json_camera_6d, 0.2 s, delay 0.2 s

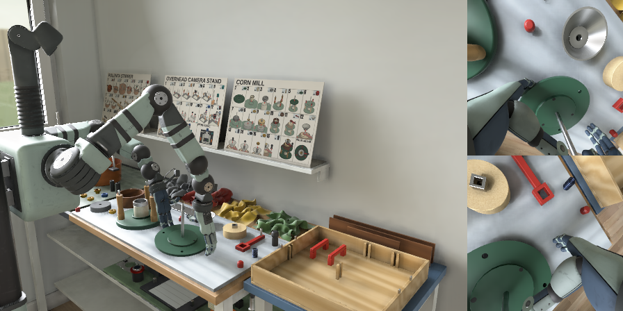R -118 268 1328, -50 62 61, 57 76 -31, 81, tips 13 -31 88, 18 110 90, 4 110 91, -10 111 88. L -201 219 1423, 66 46 -59, 20 -87 -45, 81, tips 12 31 89, 18 -110 89, 3 -111 91, -10 -111 87. Base. Camera 657, -1 -97 -25
{"right": {"position": [-0.118, 0.268, 1.328], "rotation": [0.651, -0.198, 0.733, 0.574, 0.759, -0.306], "gripper": 0.081, "thumb": [0.013, -0.031, 0.088], "index": [0.018, 0.110, 0.090], "middle": [0.004, 0.110, 0.091], "ring": [-0.010, 0.111, 0.088]}, "left": {"position": [-0.201, 0.219, 1.423], "rotation": [0.721, -0.185, 0.668, 0.197, -0.870, -0.453], "gripper": 0.081, "thumb": [0.012, 0.031, 0.089], "index": [0.018, -0.110, 0.089], "middle": [0.003, -0.111, 0.091], "ring": [-0.010, -0.111, 0.087]}, "base": [0.000, 0.000, 0.000]}

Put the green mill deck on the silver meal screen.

{"right": {"position": [-0.125, 0.273, 1.324], "rotation": [0.712, -0.184, 0.677, 0.545, 0.754, -0.368], "gripper": 0.081, "thumb": [0.012, -0.031, 0.089], "index": [0.018, 0.110, 0.090], "middle": [0.004, 0.110, 0.091], "ring": [-0.010, 0.110, 0.088]}, "left": {"position": [-0.201, 0.218, 1.422], "rotation": [0.721, -0.184, 0.668, 0.198, -0.869, -0.453], "gripper": 0.081, "thumb": [0.013, 0.031, 0.089], "index": [0.017, -0.108, 0.091], "middle": [0.003, -0.110, 0.091], "ring": [-0.010, -0.110, 0.088]}, "base": [0.000, 0.000, 0.000]}
